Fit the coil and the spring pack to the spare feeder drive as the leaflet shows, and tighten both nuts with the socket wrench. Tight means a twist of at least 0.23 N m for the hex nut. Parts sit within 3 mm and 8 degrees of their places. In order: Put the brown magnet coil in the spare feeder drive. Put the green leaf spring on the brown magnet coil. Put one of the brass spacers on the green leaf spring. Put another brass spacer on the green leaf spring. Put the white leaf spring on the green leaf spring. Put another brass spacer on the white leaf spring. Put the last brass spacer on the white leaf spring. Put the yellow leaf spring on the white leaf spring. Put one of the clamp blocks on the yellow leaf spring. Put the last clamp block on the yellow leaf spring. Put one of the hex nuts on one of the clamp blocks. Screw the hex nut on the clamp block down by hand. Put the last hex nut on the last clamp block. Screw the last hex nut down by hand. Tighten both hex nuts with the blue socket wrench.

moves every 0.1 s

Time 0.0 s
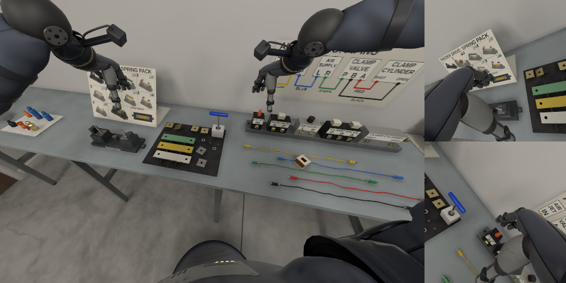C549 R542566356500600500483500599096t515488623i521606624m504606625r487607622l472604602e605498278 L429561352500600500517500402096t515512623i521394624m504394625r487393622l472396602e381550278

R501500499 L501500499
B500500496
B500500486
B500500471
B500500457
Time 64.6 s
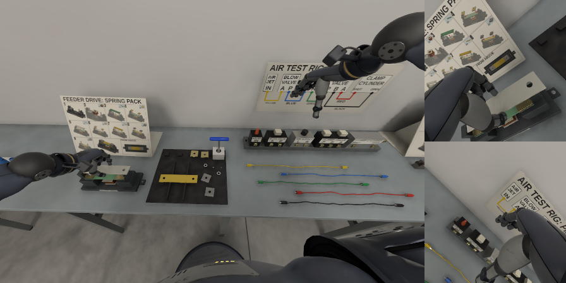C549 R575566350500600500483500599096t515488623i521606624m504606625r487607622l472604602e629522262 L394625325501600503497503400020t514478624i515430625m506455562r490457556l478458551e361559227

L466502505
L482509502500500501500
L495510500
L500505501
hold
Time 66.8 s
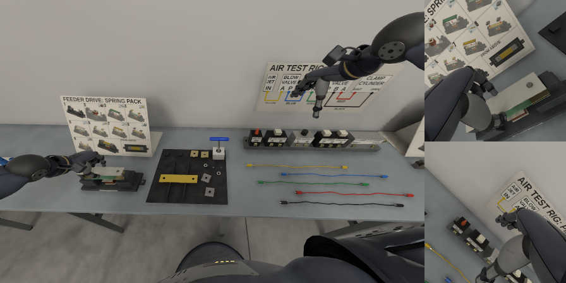C549 R575566350500600500483500599096t515488623i521606624m504606625r487607622l472604602e629522262 L384629326500600502499502400020t514478624i515430625m506455562r490457556l478458551e361560227

L500501500500499500500
hold
hold
hold
L500504500
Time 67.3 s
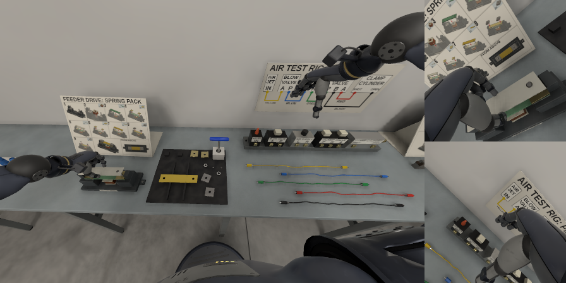C549 R575566350500600500483500599096t515488623i521606624m504606625r487607622l472604602e629522262 L384630326500600502499502400020t514478624i515430625m506455562r490457556l478458551e361560227

L500509500
L500513499e500500504
L500514500
L500511500
L501508499t501491498i501509499
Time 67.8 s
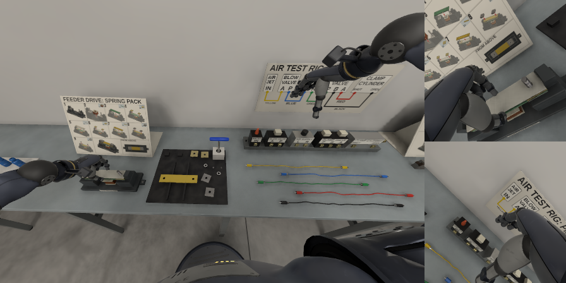C549 R575567350500600500483500599096t515488623i521606624m504606625r487607622l472604602e629522262 L384636326500600502499502400020t514478624i515430625m506455562r490457556l478458551e361561229

L500504499t500497500i500503500
Lt500501500i500499500
Lt500502500i500498500
Lt500503500i500497500
Lt500504500i500496500
Lt500506500i500494500m500501505r500502504l500502504
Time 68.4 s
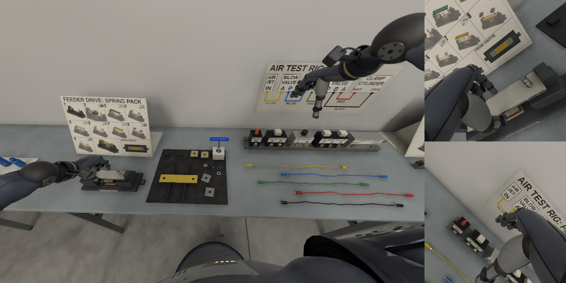C549 R575567350500600500483500599096t515488623i521606624m504606625r487607622l472604602e629522262 L384637326500600502499502400027t514482625i514425626m506455563r490457556l478458551e361561229

Lt501505500m500502507l500501503
Lm500501508r500502507l501502506
Lm500500506l500501503
Lm500500505
Lr500500502l500500502
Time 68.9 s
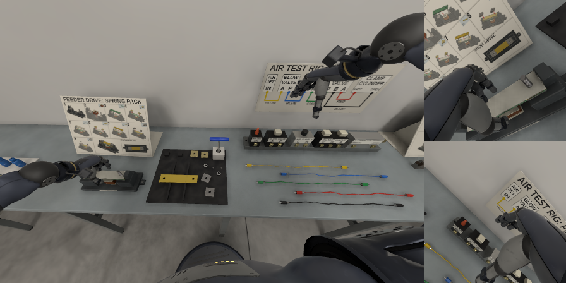C549 R575567350500600500483500599096t515488623i521606624m504606625r487607622l472604602e629522262 L384637326500600502499502400032t515486625i515421625m506456573r490459563l478461556e361561229

Lr500500502
hold
Lr500500502l500500502
L500499500r500501501
L500493500
L502486501
L512481505l501500500
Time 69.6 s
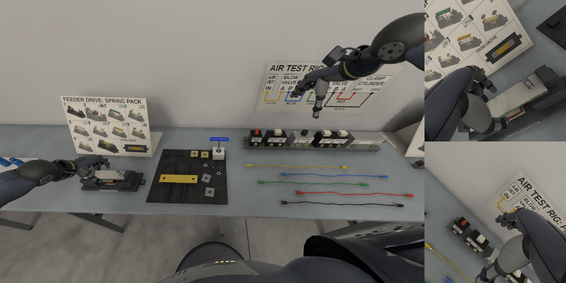C549 R575566350500600500483500599096t515488623i521606624m504606625r487607622l472604602e629522262 L384634326500600502499502400032t515486625i515421625m506457574r490460566l478461559e361560228

L524479510501501500500
L536480515
L544484518500501500500
L548492520
L549501521500501500500e509511541
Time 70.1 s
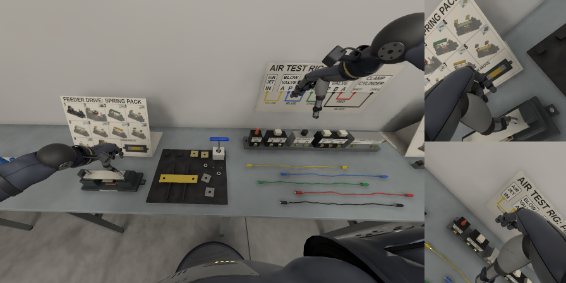C549 R575566350500600500483500599096t515488623i521606624m504606625r487607622l472604602e629522262 L404626334500600502498502400032t515486625i515421625m506457574r490460566l479461559e362563240

L550507520e512512543
L550509520
L549510520500501500500
L549510520
L549510520501501500500
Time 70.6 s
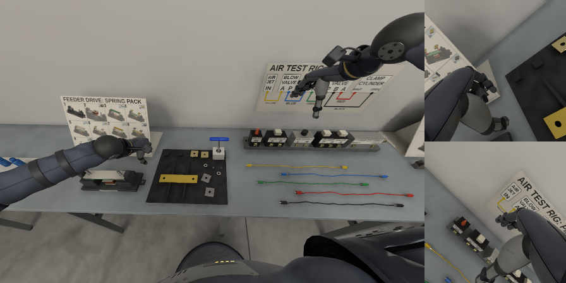C549 R575566350500600500483500599096t515488623i521606624m504606625r487607622l472604602e629522262 L430630345500600502496502400032t515486625i515421625m506457574r490460566l479461559e372572263

L550510520e528514539
L549510520501501500500e531512538
L549509520e534513536
L549510519500501500500e537514533
L549510519e539512531
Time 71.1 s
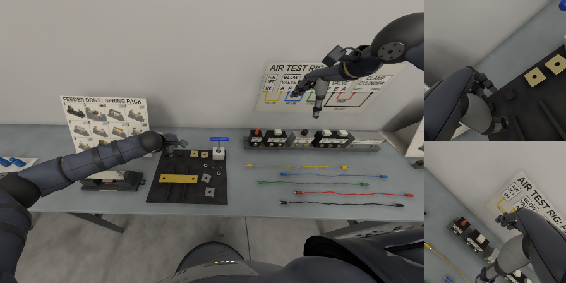C549 R575566350500600500483500599096t515488623i521606624m504606625r487607622l472604602e629522262 L457636355500600503495503400032t515486625i515421625m506457574r490460566l479461559e389579283

L547509519501501500500e539510527
L542509517e536509522
L528511511
L514513505
L504508502
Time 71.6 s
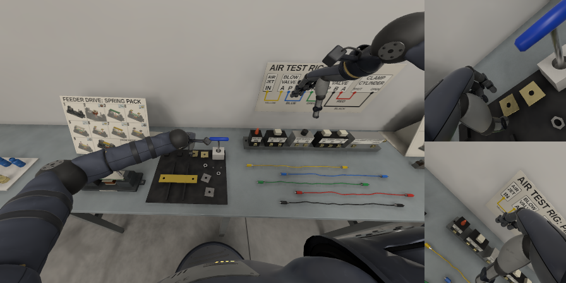C549 R575566350500600500483500599096t515488623i521606624m504606625r487607622l472604602e628522261 L475642363500600503494503400032t515486625i515421625m506457574r490460566l479461559e405584293

L501503500
hold
hold
L500505500
L500511500
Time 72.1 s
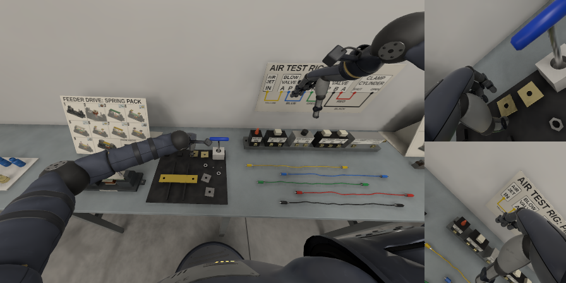C549 R575566350500600500483500599096t515488623i521606624m504606625r487607622l472604602e628522262 L476643363500600503494503400032t515486625i515421625m506457574r490460566l479461559e406585293

L500514500
L500515501
L501513500
L500509500
L500504500
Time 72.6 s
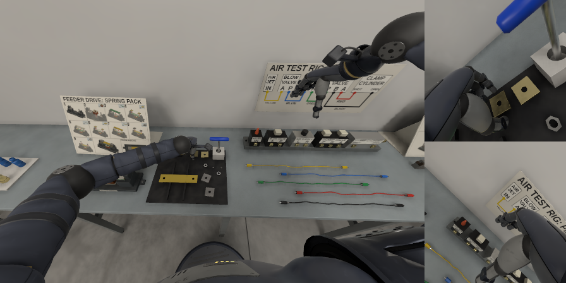C549 R575566350500600500483500599096t515488623i521606624m504606625r487607622l472604602e628522262 L476650363500600503494503400032t515486625i515421625m506457574r490460566l479461559e408588292

hold
hold
L500500500t500496500i500505500
Lt500495500
Lt500495500i500506500
Lt500495500i500506500
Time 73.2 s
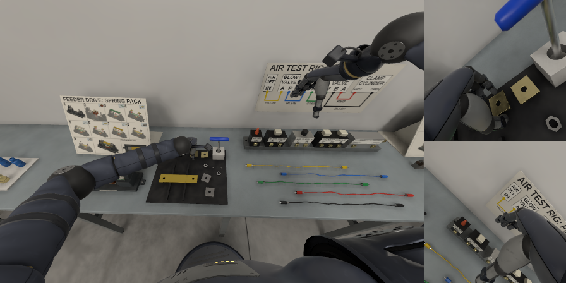C549 R575566350500600500483500599096t515488623i521606624m504606625r487607622l472604602e629522262 L476650363500600503494503400025t515482625i515426626m506457574r490460566l479461559e408588292

Lt500495500i500506500
Li500506500
Lt500499500i500503500
Lt500495499i501507499m500500499l500500499
Lt501490498i502511497m500500497r500500497l500500497
Lt501488498i502512497
